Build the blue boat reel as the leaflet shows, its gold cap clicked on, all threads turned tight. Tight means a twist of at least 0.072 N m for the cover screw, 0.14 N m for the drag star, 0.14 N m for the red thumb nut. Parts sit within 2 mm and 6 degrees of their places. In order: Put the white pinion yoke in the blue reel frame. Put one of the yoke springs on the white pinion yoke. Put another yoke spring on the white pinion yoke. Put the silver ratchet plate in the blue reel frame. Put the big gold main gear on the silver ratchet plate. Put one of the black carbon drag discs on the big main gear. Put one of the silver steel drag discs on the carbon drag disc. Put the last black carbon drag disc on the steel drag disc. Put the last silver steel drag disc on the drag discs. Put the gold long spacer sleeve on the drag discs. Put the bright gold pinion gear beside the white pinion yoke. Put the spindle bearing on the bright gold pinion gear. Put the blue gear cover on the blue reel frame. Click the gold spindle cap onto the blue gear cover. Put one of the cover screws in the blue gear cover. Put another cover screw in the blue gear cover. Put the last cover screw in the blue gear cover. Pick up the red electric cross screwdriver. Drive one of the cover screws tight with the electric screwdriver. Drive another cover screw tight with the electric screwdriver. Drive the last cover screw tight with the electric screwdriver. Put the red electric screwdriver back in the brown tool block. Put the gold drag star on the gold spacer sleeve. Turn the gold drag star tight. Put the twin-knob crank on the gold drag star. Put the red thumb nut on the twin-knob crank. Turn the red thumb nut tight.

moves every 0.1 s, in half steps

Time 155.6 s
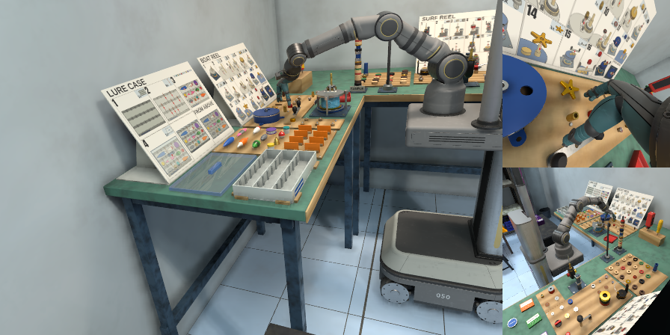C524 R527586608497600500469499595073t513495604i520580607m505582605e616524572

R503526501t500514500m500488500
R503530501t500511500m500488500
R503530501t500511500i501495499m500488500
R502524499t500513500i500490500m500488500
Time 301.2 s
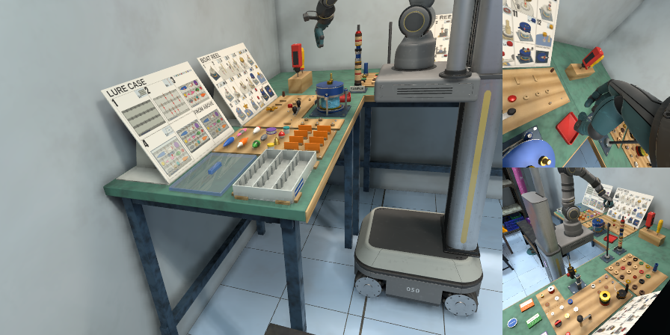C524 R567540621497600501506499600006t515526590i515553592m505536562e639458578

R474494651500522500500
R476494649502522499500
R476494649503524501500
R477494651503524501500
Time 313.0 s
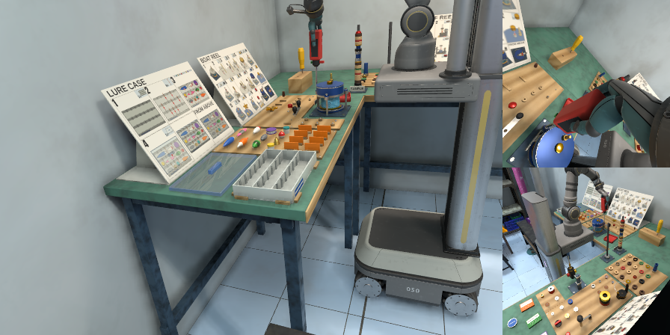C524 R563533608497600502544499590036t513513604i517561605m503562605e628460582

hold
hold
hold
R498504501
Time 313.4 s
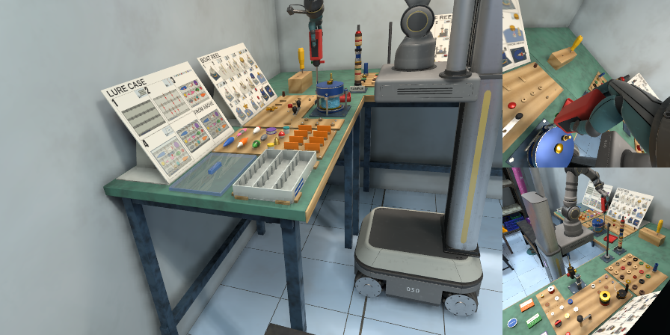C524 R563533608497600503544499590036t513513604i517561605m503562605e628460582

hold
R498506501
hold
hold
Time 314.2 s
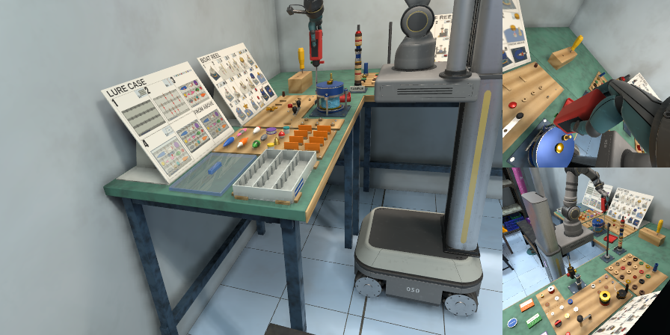C524 R563533608497600502544499590036t512513604i517561605m503562605e628460582

hold
hold
hold
hold
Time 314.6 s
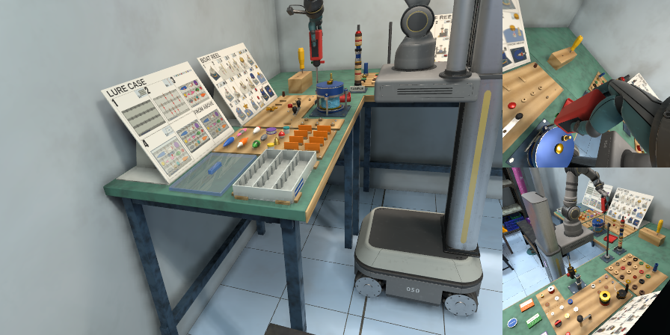C524 R563533608497600503544499590036t512513604i517561605m503562605e628460582

hold
hold
R500506500
hold
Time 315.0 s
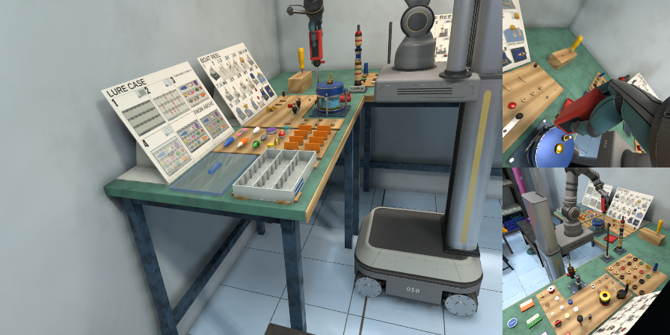C524 R563533608497600502544499590036t512513604i517561605m503562605e627460582

hold
hold
Rt505537486
hold
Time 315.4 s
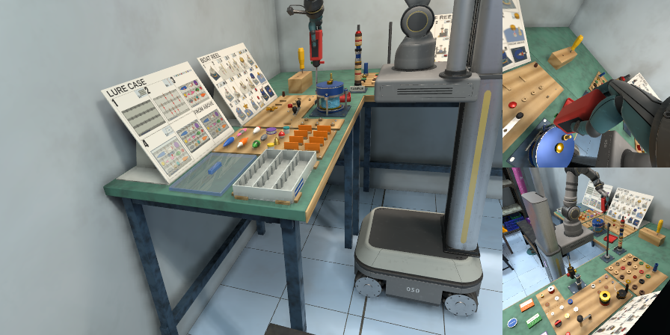C524 R563533608497600502544499590036t512513604i517561605m503562605e628460582

hold
hold
hold
R498506501
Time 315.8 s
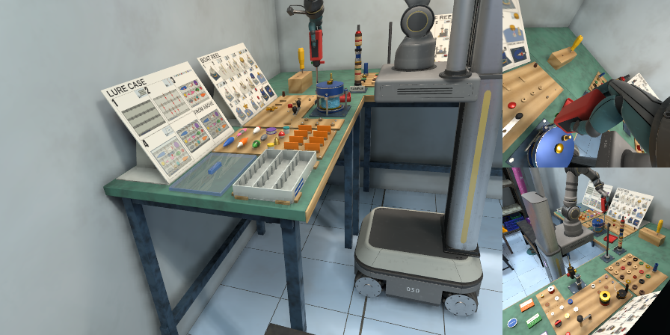C524 R563533608497600503544499590036t513513604i517561605m503562605e628460582

hold
hold
hold
hold
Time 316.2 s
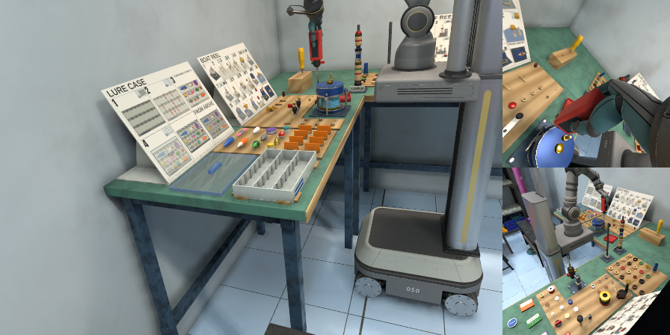C524 R563534608497600502544499590036t513513604i517561605m503562605e627460582

hold
hold
hold
hold
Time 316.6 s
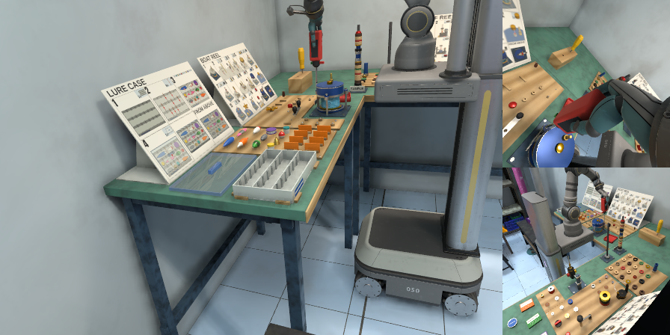C524 R563534608497600502544499590036t513513604i517561605m503562605e627460582

hold
R501506502
hold
hold
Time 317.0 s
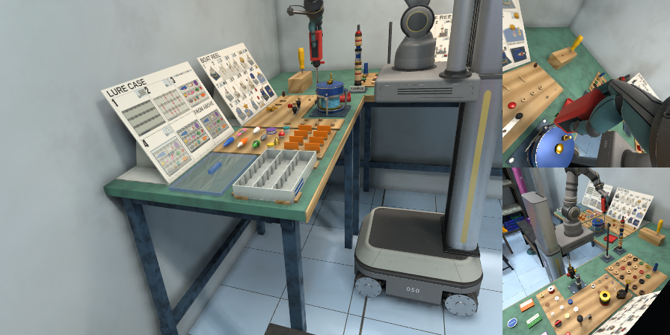C524 R563534608497600503544499590036t513513604i517561605m503562605e627460582

R498506501
hold
hold
hold
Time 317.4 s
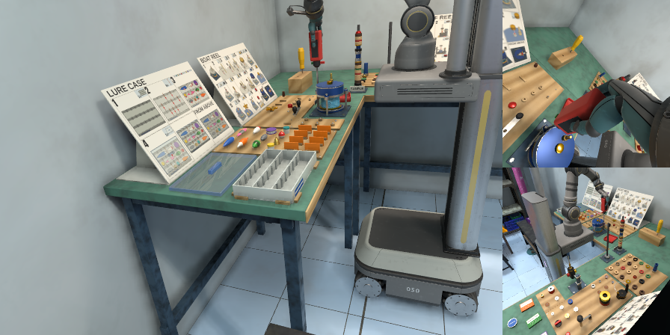C524 R563534608497600502544499590036t513513604i517561605m503562605e627460582

hold
hold
hold
hold
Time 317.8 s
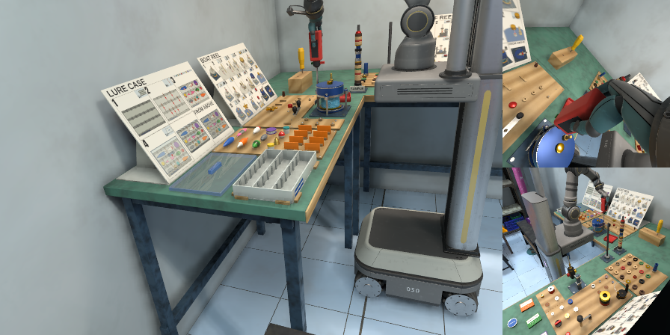C524 R563534608497600502544500590036t513513604i517561605m503562605e627460582

hold
hold
hold
hold
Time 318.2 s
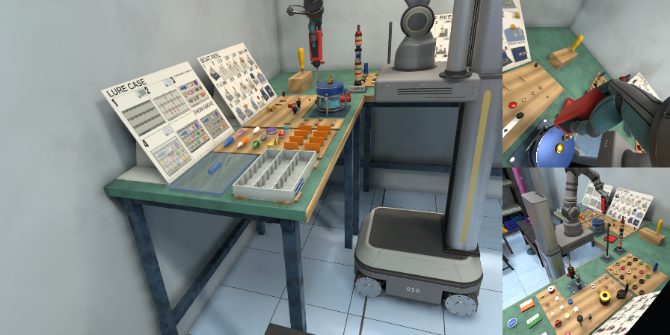C524 R563534608497600502544500590036t513513604i517561605m503562605e627460582

hold
Rt503537487
hold
R501506502
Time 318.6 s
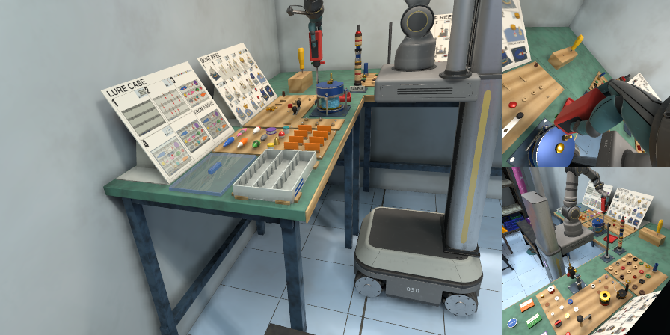C524 R563534608497600502544500590036t513513604i517561605m503562605e627460582

hold
hold
hold
hold
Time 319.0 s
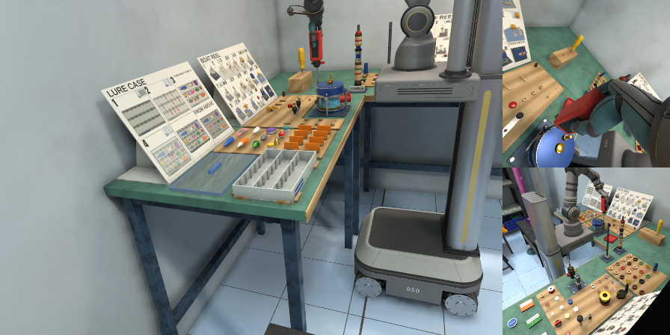C524 R563534608497600502544500590036t512513604i517561605m503562605e627460582

hold
hold
hold
hold
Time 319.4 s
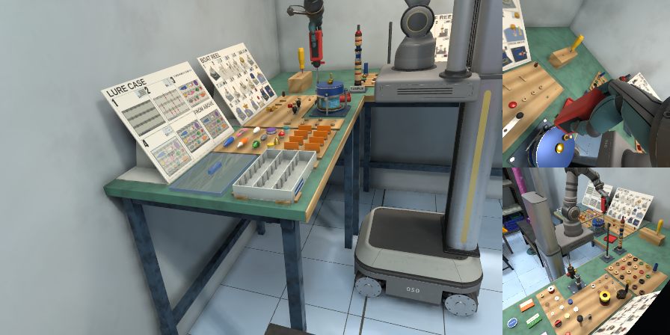C524 R563534608497600502544500590036t512513604i517561605m503562605e627460582

hold
hold
hold
hold
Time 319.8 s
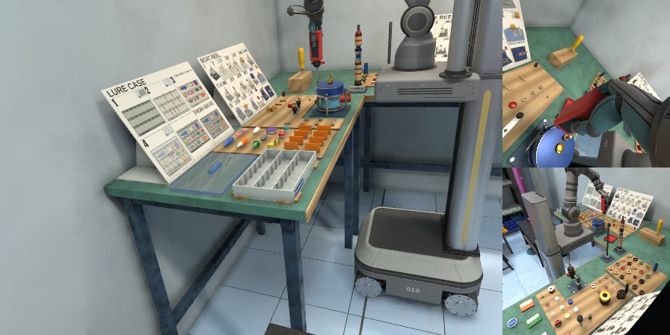C524 R563534608497600502544500590036t512513604i517561605m503562605e627460582

hold
hold
hold
hold
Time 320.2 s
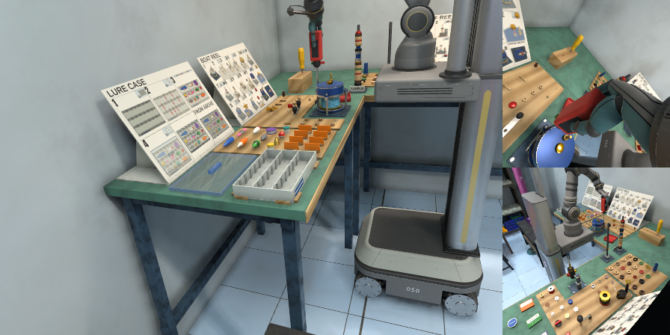C524 R563534608497600502544500590036t512513604i517561605m503562605e627460582

hold
hold
hold
hold
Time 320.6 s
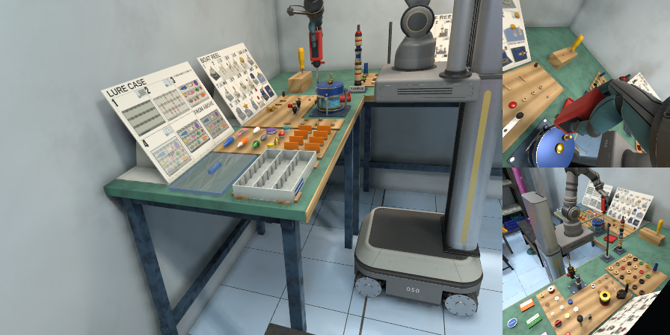C524 R563534608497600502544500590036t512513604i517561605m503562605e627460582

hold
hold
hold
hold
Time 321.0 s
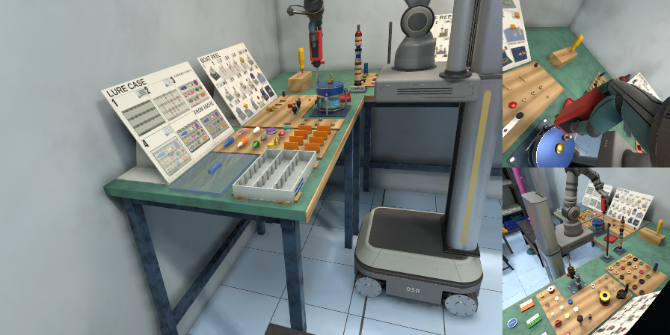C524 R563534608497600502544500590036t512513604i517561605m503562605e627460582

hold
hold
hold
hold
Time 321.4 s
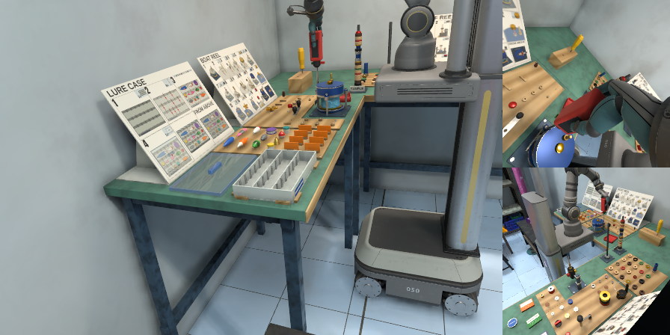C524 R563534608497600502544500590036t512513604i517561605m503562605e627460582

hold
hold
R499502503
R499500503
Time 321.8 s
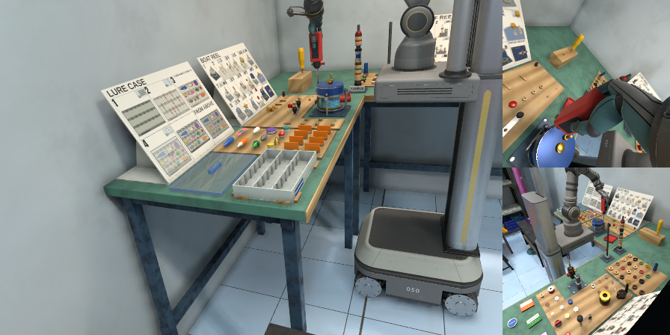C524 R563535608497600502544500590036t512513604i517561605m503562605e627460582

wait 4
R501502502
R501504502
hold
hold
R498504501
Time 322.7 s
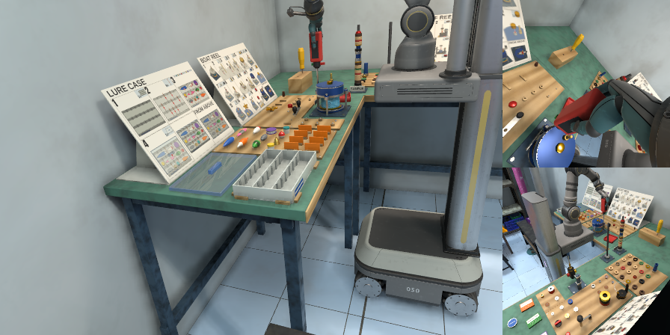C524 R563535608497600502544500590036t512513604i517561605m503562605e627460582

hold
hold
hold
hold
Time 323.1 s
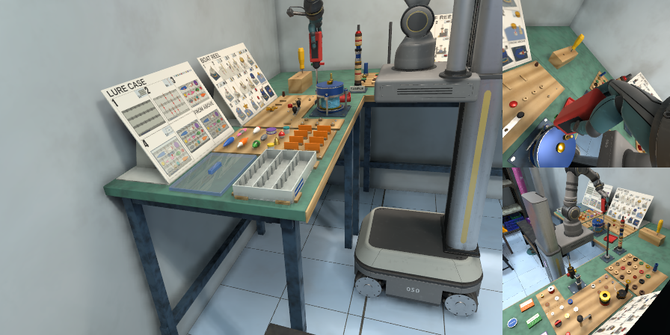C524 R563535608497600502544500590036t512513604i517561605m503562605e627460583

hold
R501506502
hold
hold
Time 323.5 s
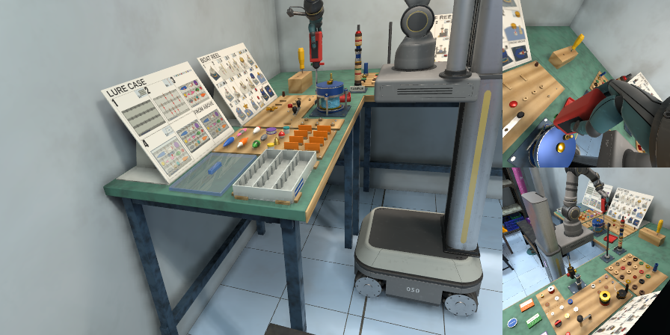C524 R563535608497600502544500590036t512513604i517561605m503562605e627460582

R499504503
hold
hold
hold
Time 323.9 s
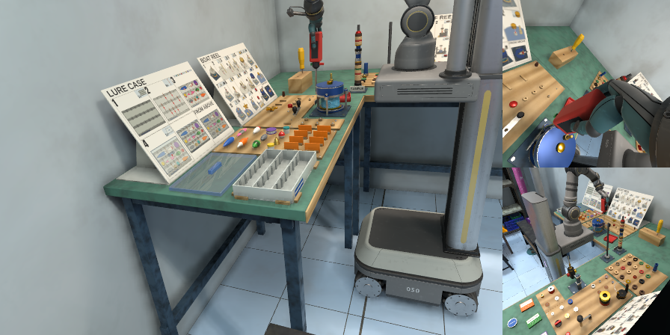C524 R563535608497600502544500590036t512513604i517561605m503562605e627460582

hold
R499488503
R501474504
R499472506502500499500
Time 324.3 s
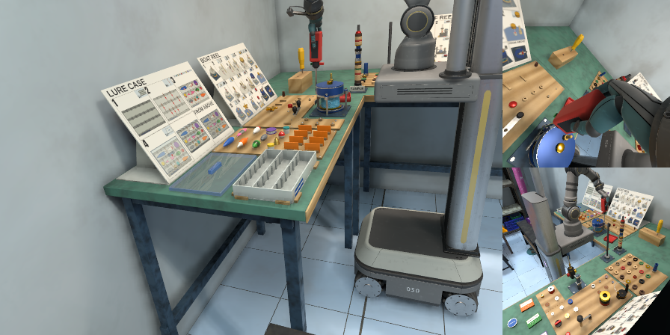C524 R563534608497600502544500590036t512513604i517561605m503562606e627460582

hold
R499488503
hold
hold
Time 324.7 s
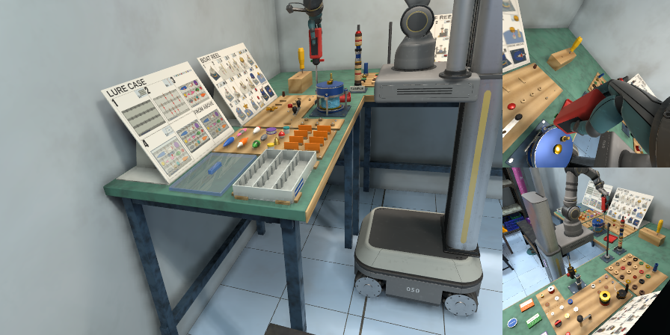C524 R563531608497600503544499590036t512513604i517561605m503562605e628460582

hold
R500500500499500498500
R502504499501500497500
R502506499
R502508499
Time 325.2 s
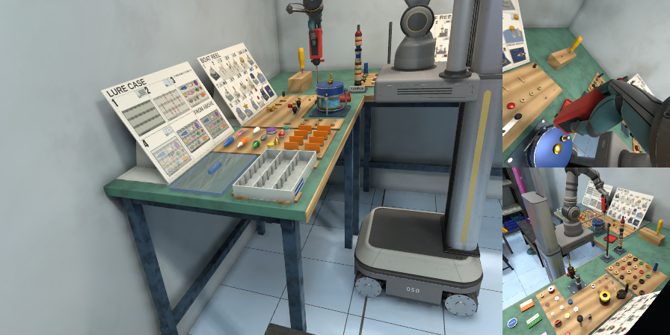C524 R563532608498600503544498590036t512513604i517561605m503562605e627460582

R500508500
R500508500
hold
hold
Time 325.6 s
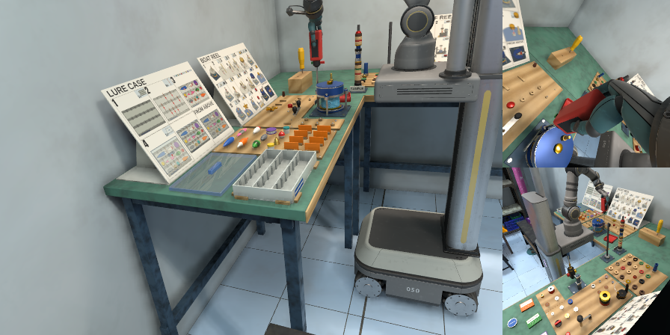C524 R563533608499600503544498590036t512513604i517561605m503562605e627460582

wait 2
R499498503
R499502503
R499506503
R501508502
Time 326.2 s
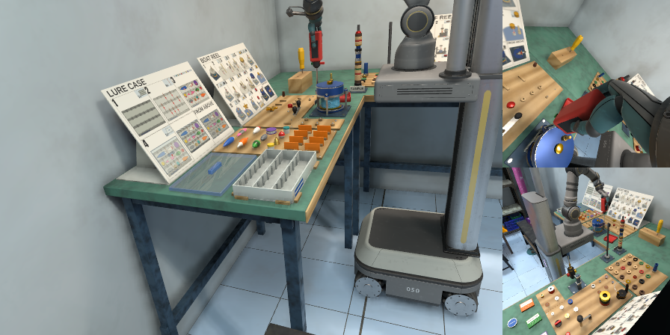C524 R563534608499600503544498590036t512513604i517561605m503562605e627460583

R501508502
R501510502
R501508502
hold
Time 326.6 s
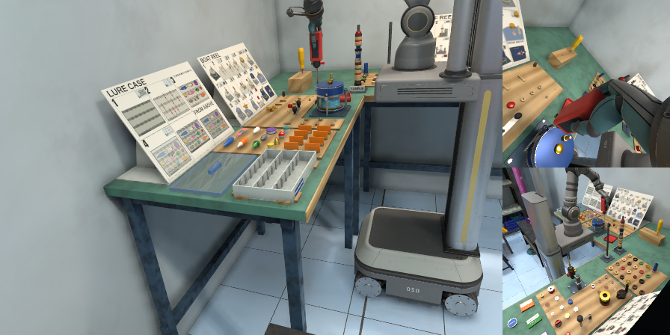C524 R563534608498600503544498590036t512513604i517561605m503562605e627460583

R498506501
R498506501
hold
Rt506537487m501485495
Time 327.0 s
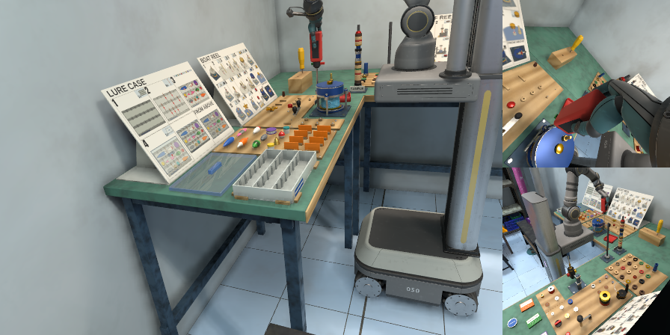C524 R563534608498600503544498590036t509513604i517561605m503562606e626460583

hold
hold
R501506502t513538487i500477492
Rt517539487i499478492
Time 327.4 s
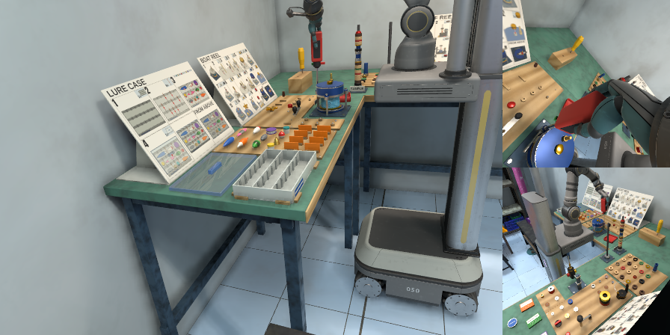C524 R563534608499600503543498590035t506513604i519559605m504563606e626460583

hold
hold
hold
hold
